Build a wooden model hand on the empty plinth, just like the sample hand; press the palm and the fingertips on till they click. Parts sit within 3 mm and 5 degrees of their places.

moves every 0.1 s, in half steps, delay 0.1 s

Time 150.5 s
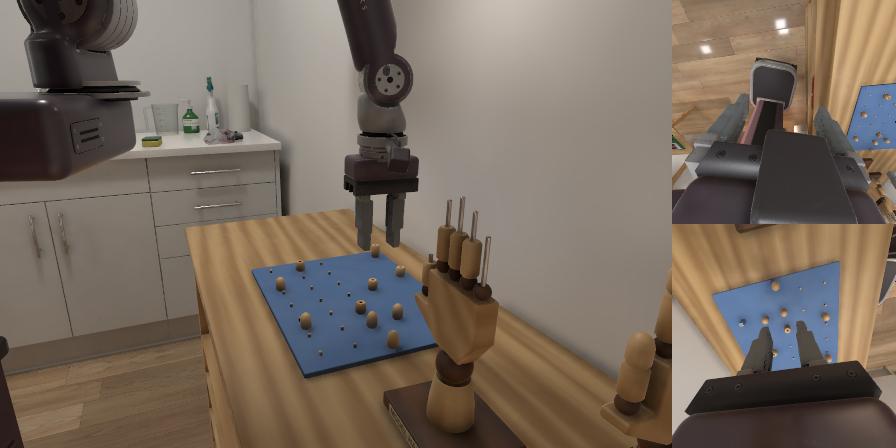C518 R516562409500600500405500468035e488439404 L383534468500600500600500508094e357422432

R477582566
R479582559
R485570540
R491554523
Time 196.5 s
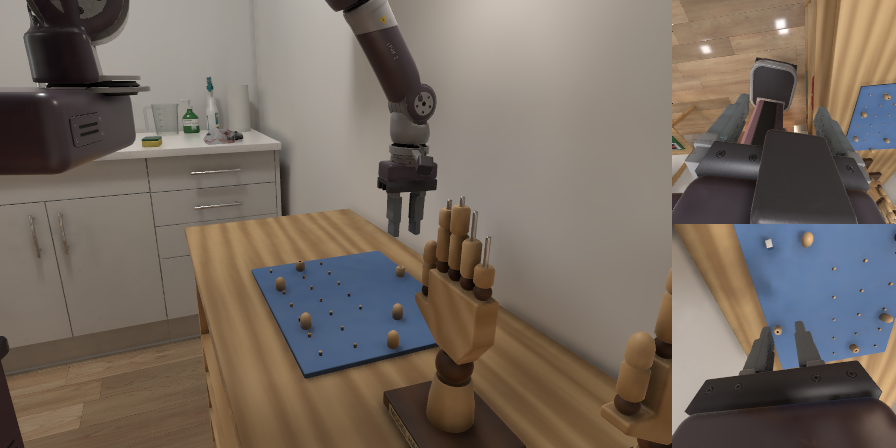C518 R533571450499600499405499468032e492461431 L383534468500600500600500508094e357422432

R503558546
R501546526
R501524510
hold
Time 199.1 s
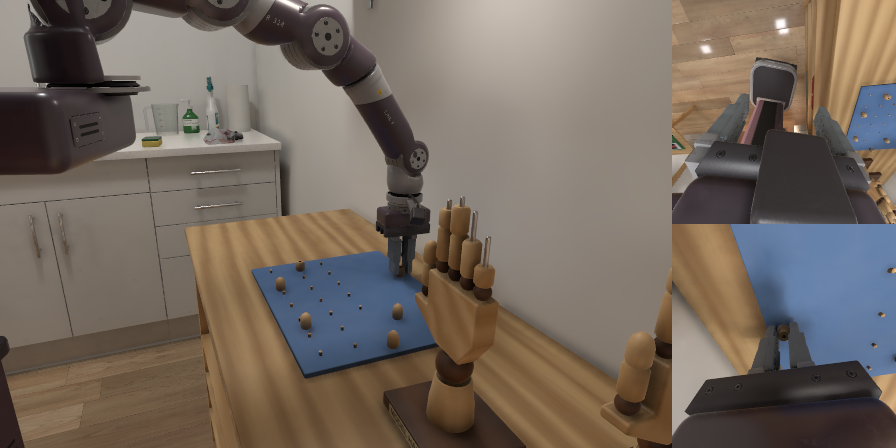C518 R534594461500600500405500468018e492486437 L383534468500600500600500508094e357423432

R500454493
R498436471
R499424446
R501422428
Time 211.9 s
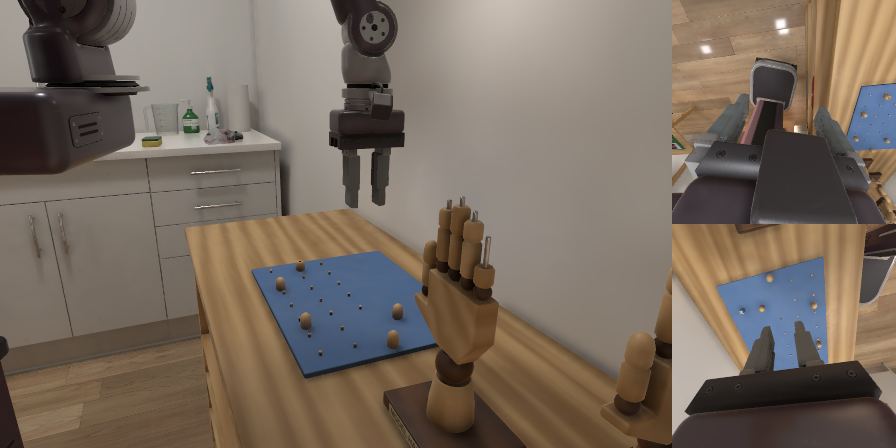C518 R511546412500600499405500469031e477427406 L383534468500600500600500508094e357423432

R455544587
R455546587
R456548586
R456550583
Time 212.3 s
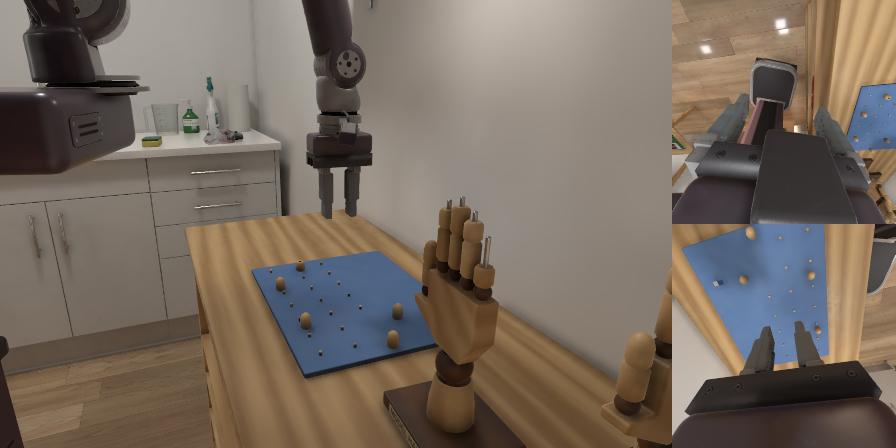C518 R501556431500600499405500469031e477433420 L383534468500600500600500508094e357423432

R456550583
R456550583
R456552583
R455556580
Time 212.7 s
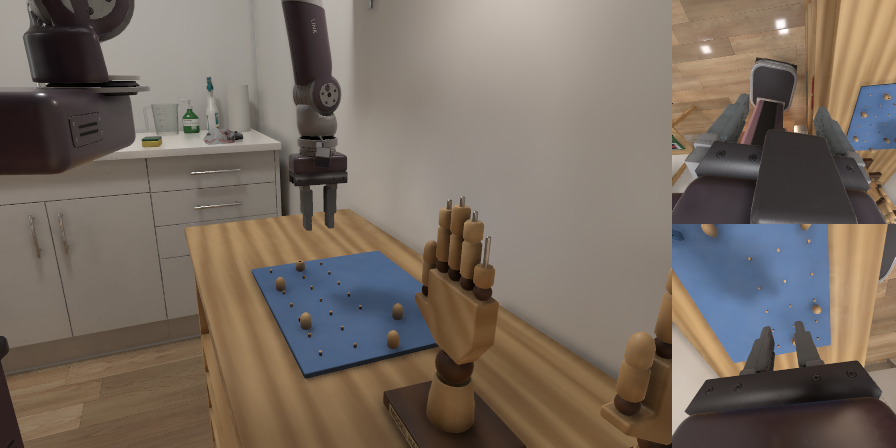C518 R493566447500600499405500469031e475442435 L383534468500600500600500508094e357423432

R460558576
R463558571
R472552551
R482542531
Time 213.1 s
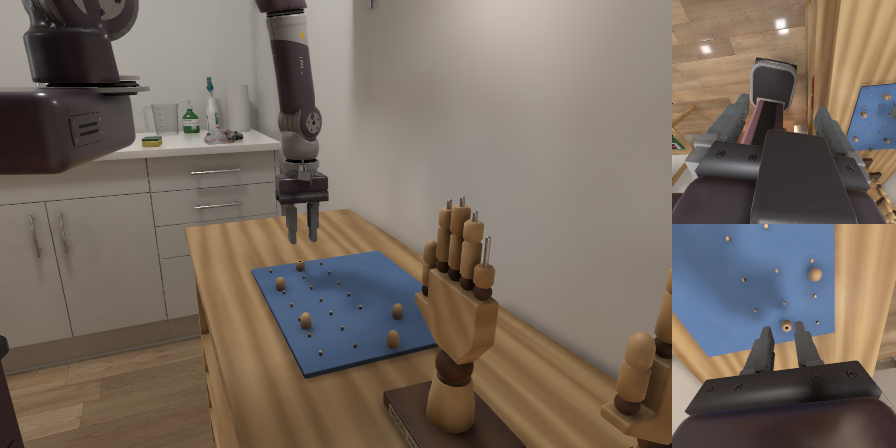C518 R484580465500600499405500468031e471454450 L383534468500600500600500508094e357423432

R490522513
hold
hold
R499498497500500500500
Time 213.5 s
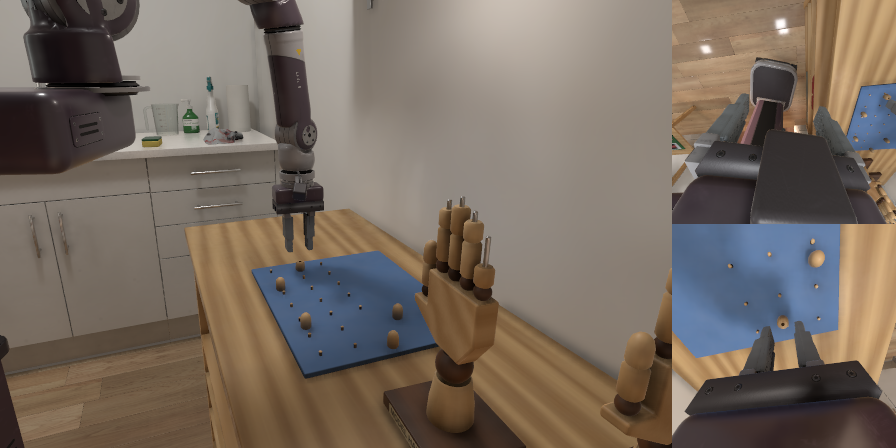C518 R482585468500600500405500469031e469460453 L383534468500600500600500508094e357422432

hold
hold
R499516502
R500536504
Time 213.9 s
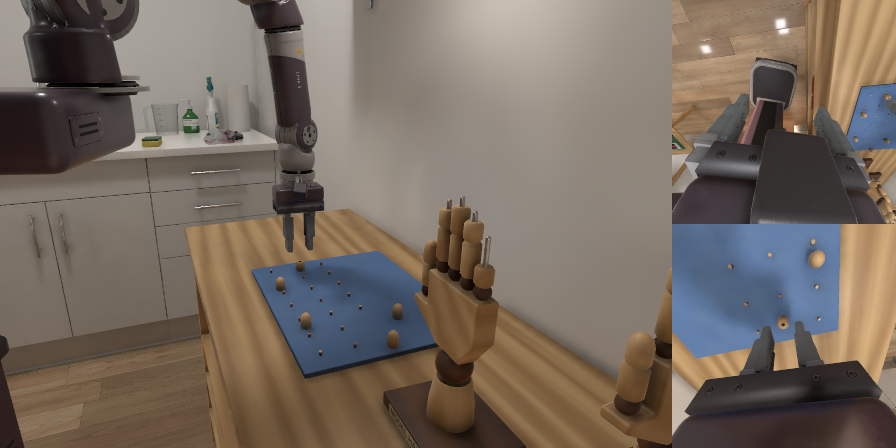C518 R482585468500600500405500468031e469460453 L383534468500600499600500508094e357423432

R499544502
R500540500
R498522499
hold
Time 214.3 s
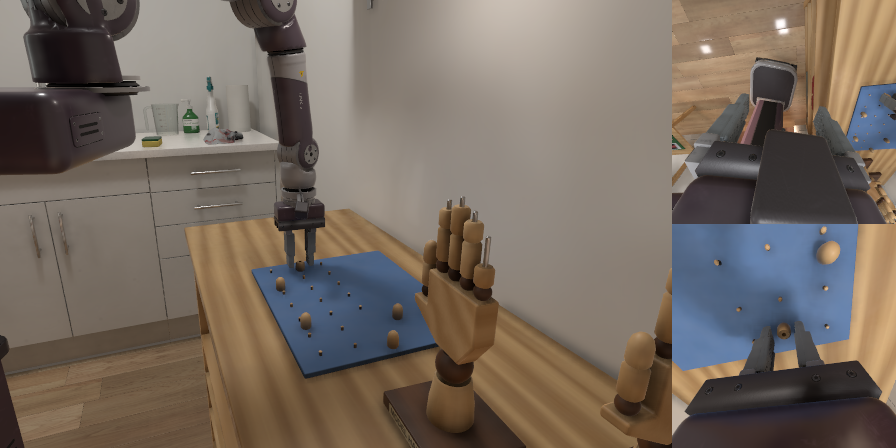C518 R482595469500600500405500468031e470469455 L383534468500600500600500508094e357423432

hold
R499496497501500498469
hold
R498498499
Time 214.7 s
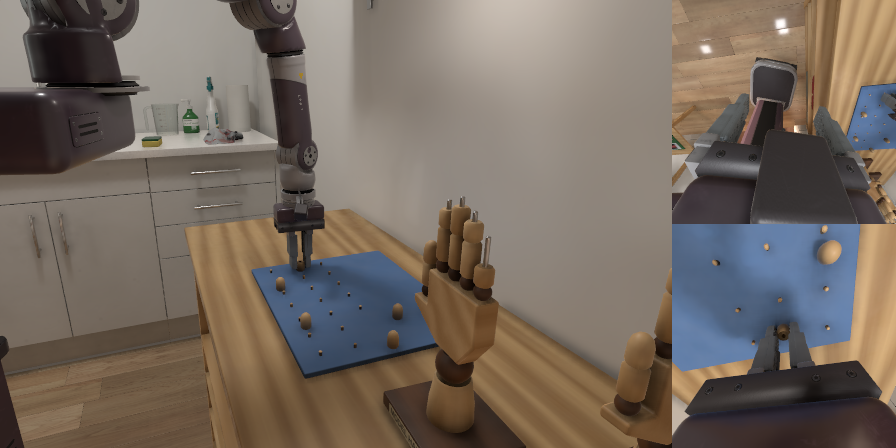C518 R482595469500600500405500469018e470470455 L383534468500600500600500508094e357423432

hold
hold
hold
R499478497
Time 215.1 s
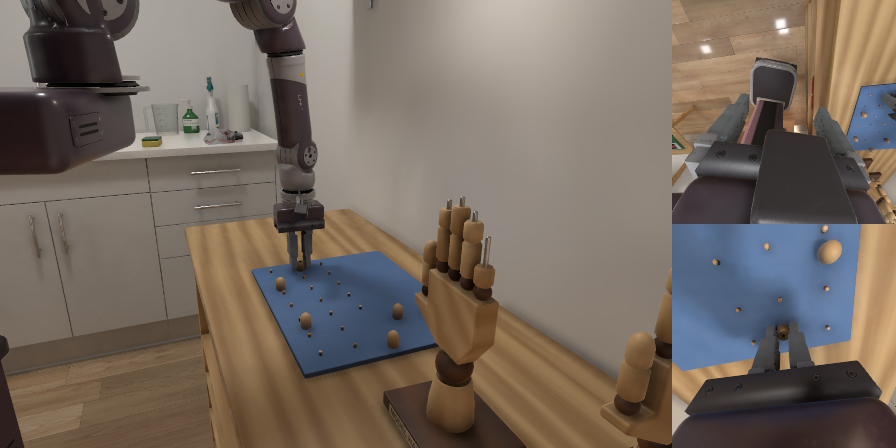C518 R482595469501600500405501468018e470470455 L383534468500600500600500508094e357423432

R501456491
R510436471
R519426448
R526424432499500502500
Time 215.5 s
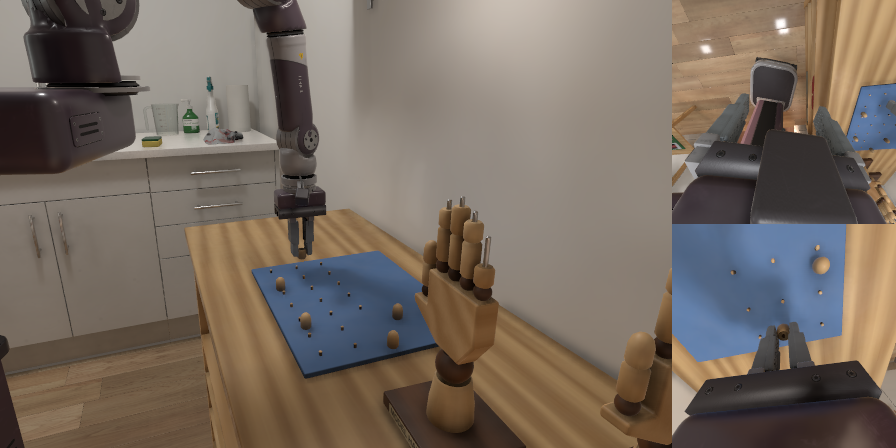C518 R484584465501600501405501468018e471462452 L383534468500600499600500508094e357423432

R530430422
R533434417
R534438415
R533440417
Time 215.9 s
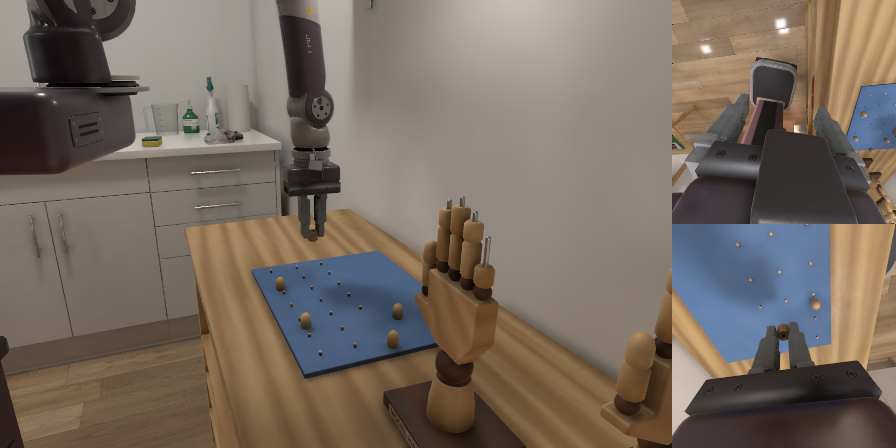C518 R491570448500600501405500468018e475447439 L383534468500600499600500508094e357423432

R534440415
R535440414
R537442415
R537444415
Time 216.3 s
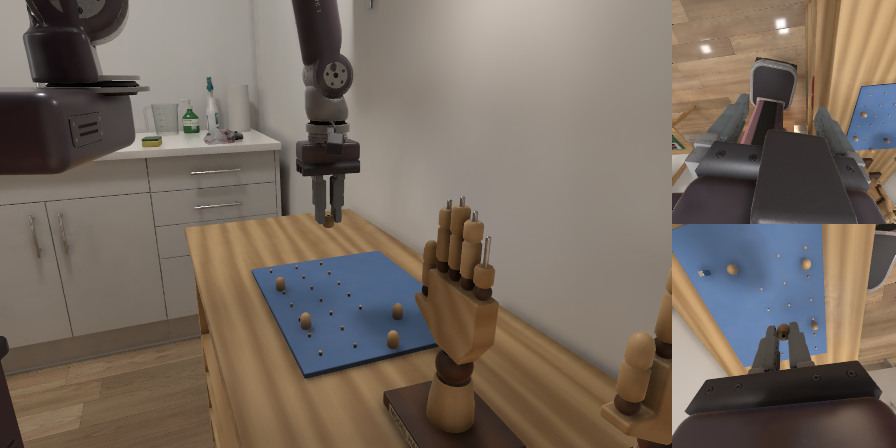C518 R498558433500600501405501468018e477435423 L383534468500600499600500508094e357423432

R535444414
R538444413
R539444411
R539446411
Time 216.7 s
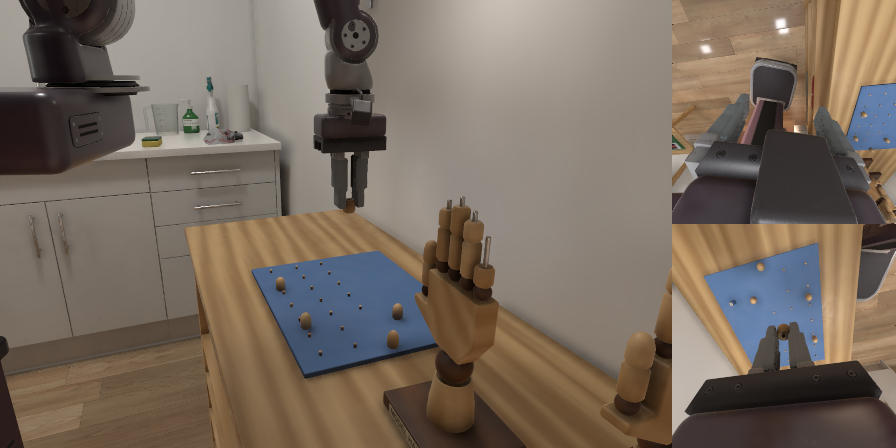C518 R507545412500600501405501468018e476427408 L383534468500600499600500508094e357423432

R539448411
R539450411
R541448411500500500500
R540450410
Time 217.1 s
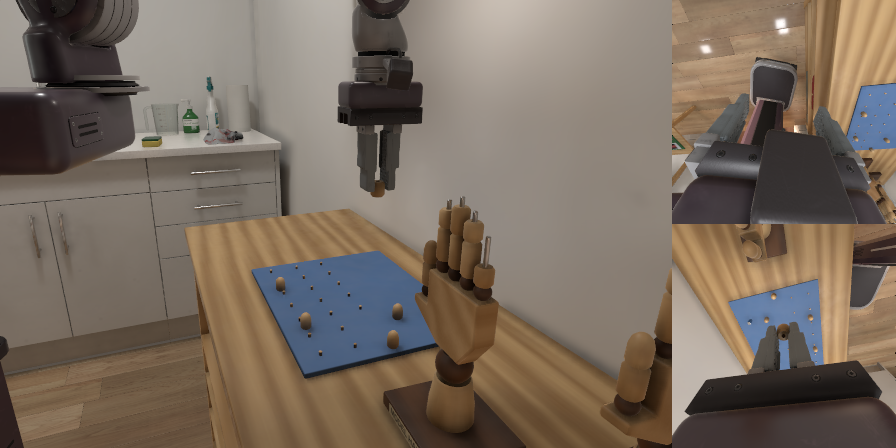C518 R516534393500600500405500468018e473422397 L383534468500600499600500508094e357423432

R540454410
R542456409
R543462407
R543470404
